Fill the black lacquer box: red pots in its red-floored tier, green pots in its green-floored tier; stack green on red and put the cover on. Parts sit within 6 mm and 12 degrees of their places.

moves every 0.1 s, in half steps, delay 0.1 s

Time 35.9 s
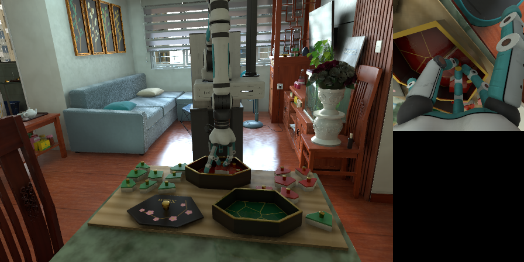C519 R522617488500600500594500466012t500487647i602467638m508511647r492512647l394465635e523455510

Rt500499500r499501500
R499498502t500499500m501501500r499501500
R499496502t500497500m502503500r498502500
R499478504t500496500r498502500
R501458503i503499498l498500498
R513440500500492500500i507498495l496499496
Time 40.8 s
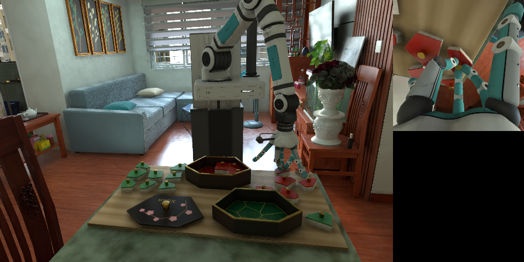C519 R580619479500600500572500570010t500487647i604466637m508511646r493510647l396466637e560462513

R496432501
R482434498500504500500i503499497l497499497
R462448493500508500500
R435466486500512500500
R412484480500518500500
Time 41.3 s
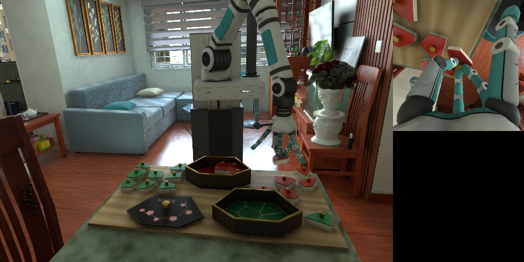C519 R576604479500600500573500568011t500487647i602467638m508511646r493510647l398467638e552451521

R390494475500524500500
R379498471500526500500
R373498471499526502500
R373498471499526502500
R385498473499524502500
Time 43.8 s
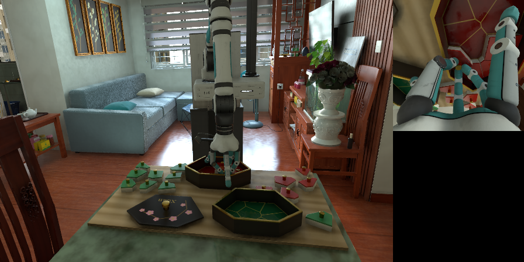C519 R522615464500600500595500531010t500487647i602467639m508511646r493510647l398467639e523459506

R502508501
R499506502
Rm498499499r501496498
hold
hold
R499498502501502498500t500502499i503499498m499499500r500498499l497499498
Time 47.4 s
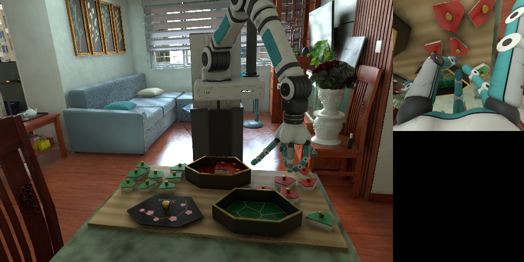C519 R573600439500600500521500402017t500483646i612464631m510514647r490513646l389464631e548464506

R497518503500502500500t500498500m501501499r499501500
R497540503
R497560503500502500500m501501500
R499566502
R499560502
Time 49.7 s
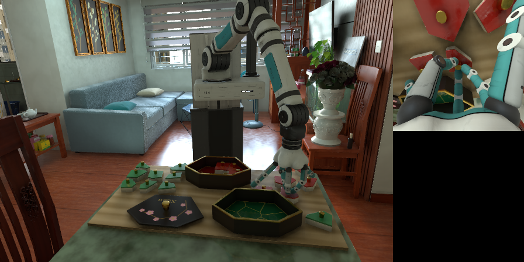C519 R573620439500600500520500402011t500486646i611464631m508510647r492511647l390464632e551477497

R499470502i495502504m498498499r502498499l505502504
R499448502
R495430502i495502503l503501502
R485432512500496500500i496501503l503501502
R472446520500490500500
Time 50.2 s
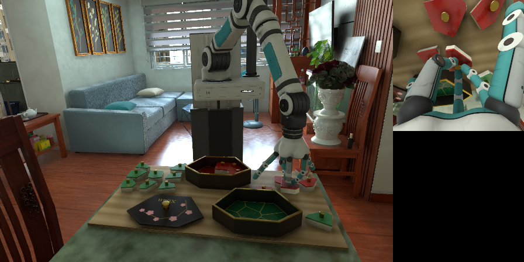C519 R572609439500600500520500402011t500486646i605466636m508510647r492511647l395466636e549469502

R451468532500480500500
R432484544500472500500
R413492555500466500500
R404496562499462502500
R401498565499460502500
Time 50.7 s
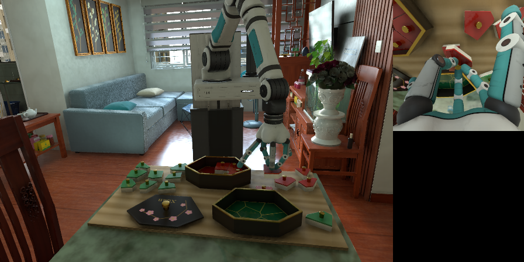C519 R557602449501600500540499408011t500486646i602467638m508510647r492511647l397467637e541457509

R401498565502460501500r502497498l501500501
R401498565502460501500
R404498564499460502500
R412498558499464502500
R425498550502470501500
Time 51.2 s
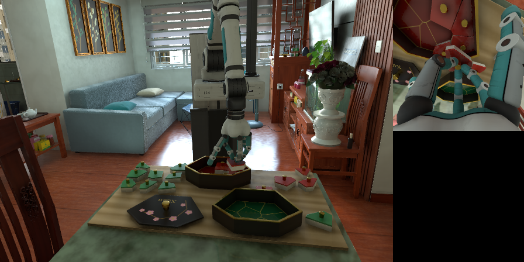C519 R530601466500600499572499430011t500486646i602467638m508510647r492511647l398467638e527449516

R445500538502478501500
R464500524499486502500
R481498512499492502500
R490498509
R494498504502498501500
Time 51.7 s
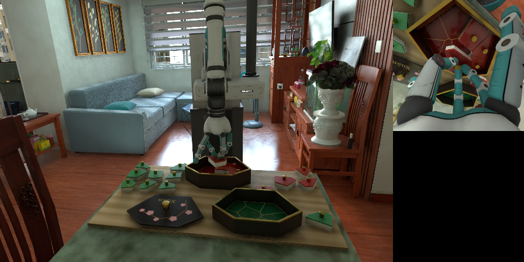C519 R517602475500600499584499445011t500486646i602467638m508510647r492511647l398467638e520447519

hold
hold
hold
hold
R500504500
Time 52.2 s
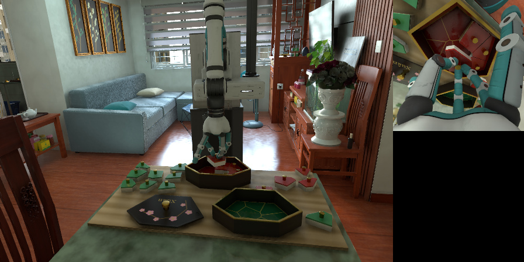C519 R516602475500600500584500446011t500486646i602467638m508510647r492511647l398467638e520447519

R501512498
R501522498498498499500
R499530502
R497538503
R499540502
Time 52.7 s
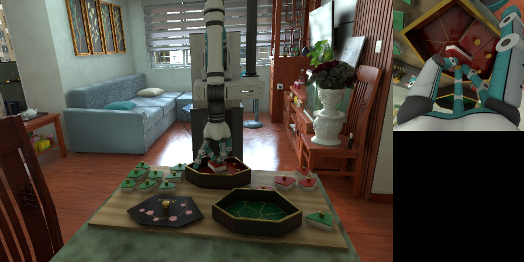C519 R516608475500600500585500447011t500486646i602467638m508510647r492511647l398467638e520450515

R506530502
R511518504
R511512504
R508512503
R504510501
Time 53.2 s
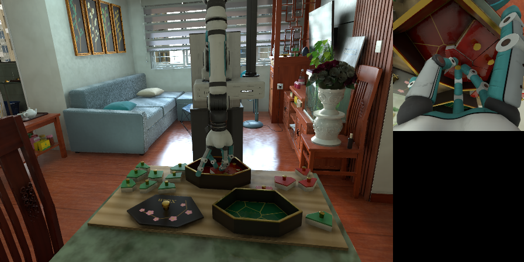C519 R519615475500600500585500447011t500486646i602467638m508510647r492511647l398467638e520456509

R499506502
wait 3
Rt500502499m499499499r501499499
Rt500500499m500499500r500499500
Rt500499500m500501500r500501500
Rt500499500m501501500r499501500
Rt500499500m501501500
Rt500498500m501502500r499501500
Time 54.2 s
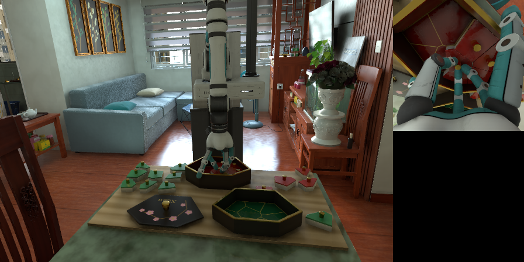C519 R519616475500600500585500447014t500484646i602467638m509511647r491512647l398467638e521457507

R499496502t500497500m502503500r498502500
R499480502t500498500i504499497m503504500r498503500l496499497
R499460502i507498494m502503500l493498494
R511444499500498500500i509497493l491497493
R527436495500494500500i507498494l493498494
R551444488500490500500i505499496l495498496
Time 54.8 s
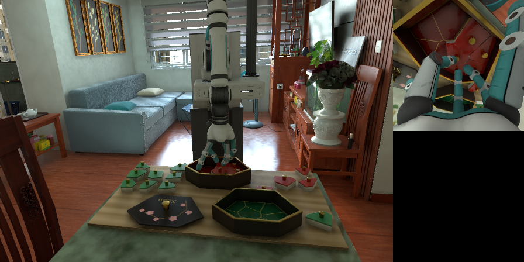C519 R521607475500600499585500448021t500482646i610464632m511515647r489514647l391465632e522451513

R572460483502486501500
R591478476502482501500i503499497
R604492475501480498500
R610500475501478498500
R613500474501478498500
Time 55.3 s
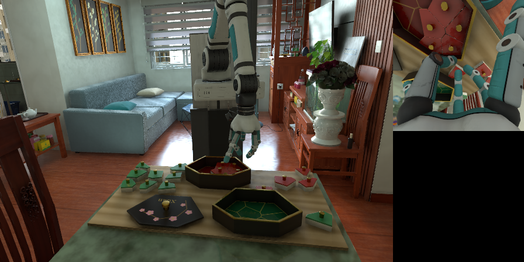C519 R545600469499600500592501462021t500482646i611464631m511515647r489515647l387463629e533448518

R611498473499478497500
R611498473499478497500
R610498475501478498500
R609498472500478500500
R600498475498480499500
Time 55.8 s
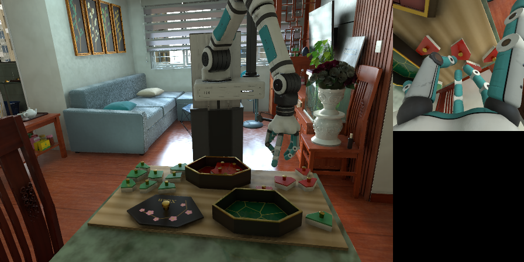C519 R576600461499600501598501482021t500482646i611464631m511515647r489515647l387463629e549454516

R588498480499482497500
R567498485499486497500
R544498490499492497500
R523498495501496498500
R509498499
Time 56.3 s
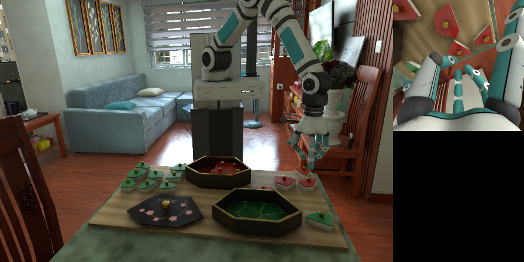C519 R596600456500600500600500495021t500482646i611464631m511515647r489515647l387463629e560460514

R504498501
hold
hold
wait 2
R498518499
R498540499
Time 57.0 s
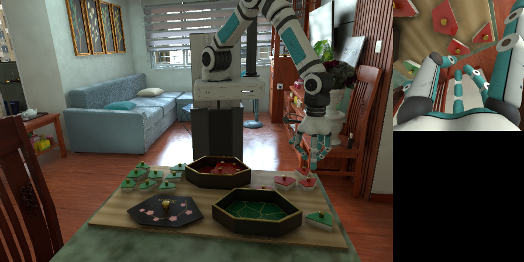C519 R597600456500600500600500496021t500482646i611464631m511515647r489515647l387463629e560461514

R497560501
R497568503
R497560503
R499546502498502499500
R499528502
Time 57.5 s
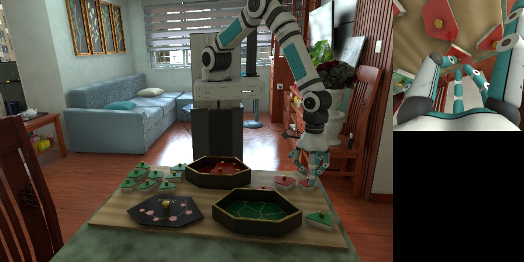C519 R597615456500600501600500496021t500482646i611464631m511515647r489515647l387463629e564471507

R499514502
R497504501
R497500501
hold
hold
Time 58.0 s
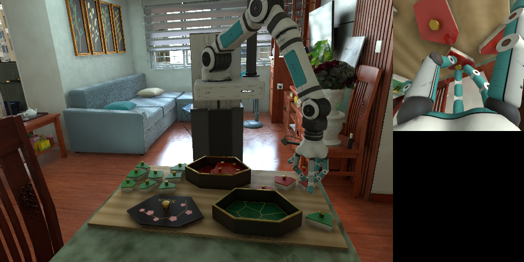C519 R597620456500600500600500495021t500482646i611464631m511515647r489515647l387463629e565474506

R499498502t500502501i502499498m497496500r503497500
R499500502t500504501m496495500r503496500
Rt500504500r503496500
Rt500506499m496495499r503495499
Rt500506499m496495499r503495499
Rt500501499m498498499r501499499
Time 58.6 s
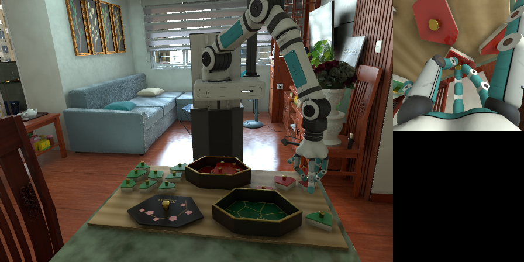C519 R597620456500600500600500495011t500486647i612464630m508510648r492511647l387463629e565474506

Rt500503498i499500501m497496497r502497498l502501501
R497494501t500503497i497501503l503501503
R497490501i496501503m498497498r502498498l505502504
R499482502i496501503l506502505
R499472504
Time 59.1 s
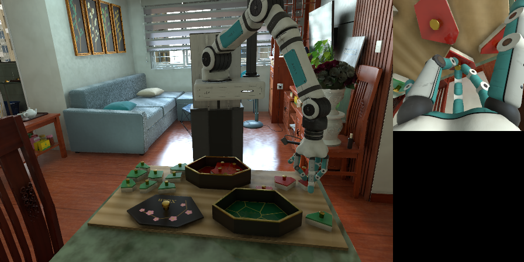C519 R597619455500600500600500495010t500486646i609465633m507509647r492510647l391465633e565474506

R497450503i495502504l505502504
R495430502500498500500
R484432503500494500500
R468448508500490500500i497501502l502500501
R444468510500482500500
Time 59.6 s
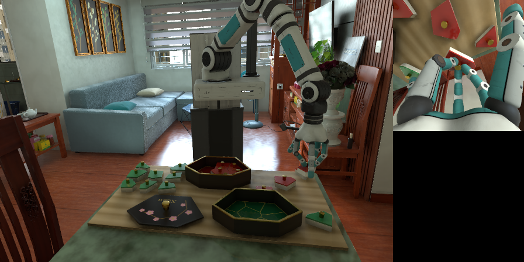C519 R594605456500600500600500498010t500486646i603466637m507510647r492510646l397467637e561464511

R421482513500474500500
R403492517500468500500
R393496520500464500500
R389498521500462500500
R387498520499462502500
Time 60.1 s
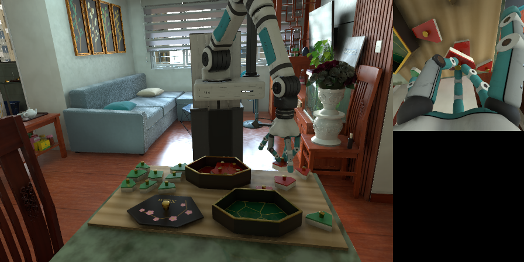C519 R570602460501600500596499526010t500486646i602467638m507510647r492510646l398467638e549456514

R387498520499462502500
R387498520501462503500
R387498520501462503500
R387498520500462500500
R387498520500462500500
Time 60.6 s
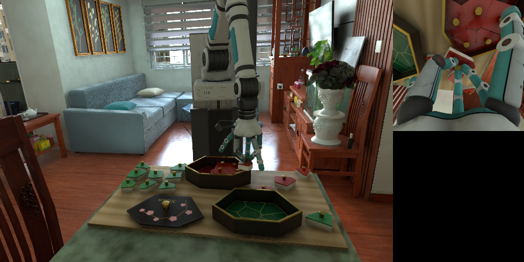C519 R539602465500600500581500559010t500486646i602467638m507510647r492510646l398467638e533451515

R390498519499462502500
R400498518499464502500
R416498517499470502500
R438498513499478502500
R459498507499486502500
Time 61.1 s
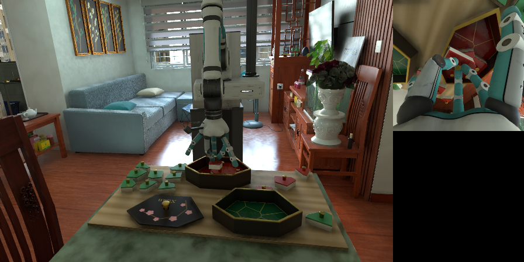C519 R512602470501600500558500582010t500486646i602467638m507510647r492510646l398467638e518449517

R477500505499492502500
R489500502
R495498502
hold
hold
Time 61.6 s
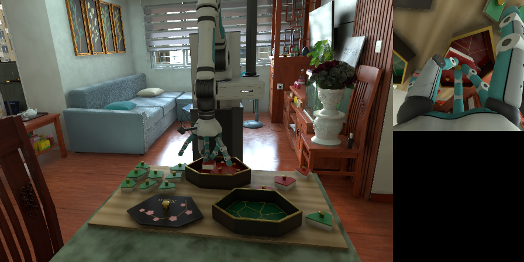C519 R507602470500600499553501585010t500486646i602467638m507510647r492510646l398467638e515449517

hold
hold
R501506504500504500500
R500516506500508500500
R499524504500506500500
R498530499500504500500t500503499m497497498
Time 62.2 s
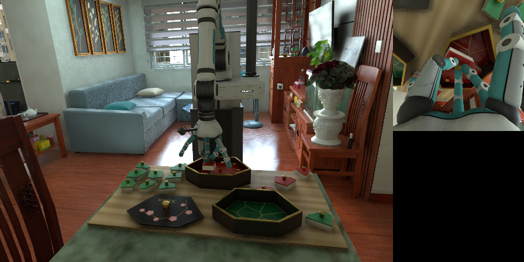C519 R508604471500600500556500583010t500486646i602467638m507510647r492510646l398467638e515450516

R499538502
R499540502
R503530499
R508518496
R507512498
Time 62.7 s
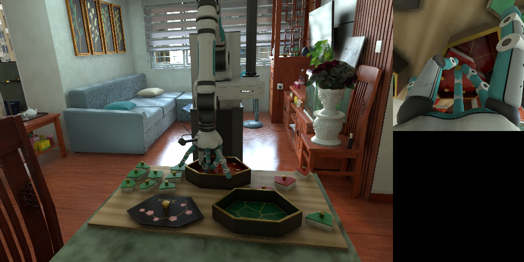C519 R508613470500600500557500582010t500486647i602467638m507510647r492510646l398467638e514456509

R503512499
R500510500
R499506502
R499502502
hold
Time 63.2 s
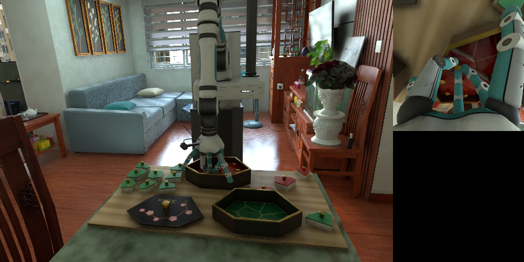C519 R509617470500600500557500582010t500486647i602466638m507510647r492510646l398467638e515459506

hold
R499498502t500502499m499499499r501499500
R499498502501502498500t500501500m500500501r500500501
Rt500499500m500501500r500501500
Rt500499500m500501500
Rt500498499m501501499r499501499
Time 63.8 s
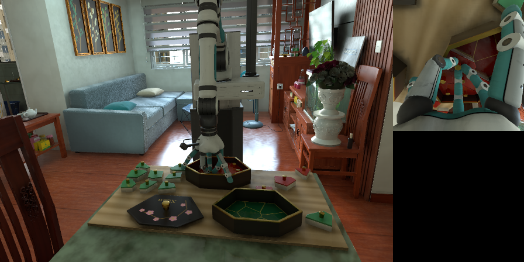C519 R509617469500600500558500582012t500485647i602466638m508510648r492511647l398467638e514459506

Rt500498500
R499494502t500498500m501502500r498502500
R499476502r499501500
R501456503t500501500m501501500
R513440500498504499500t500501500i502499499m501501500l498499499
R531434496500510500500i506498495m501502500r500501500l494498495
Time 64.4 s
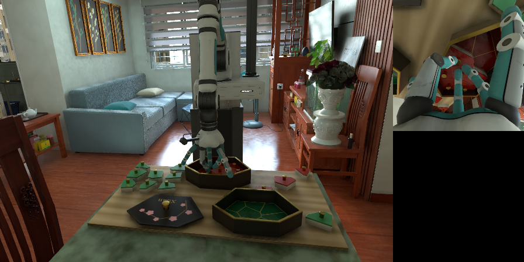C519 R510610470500600500558500581016t500483647i602467638m509512647r490512646l398467638e515455509

R558444492500516500500i508498494m501501500l492498494
R580462490500522500500i507498494l492498494
R599482488500528500500i506498495l494498495
R611494486500530500500
R615498487501532498500
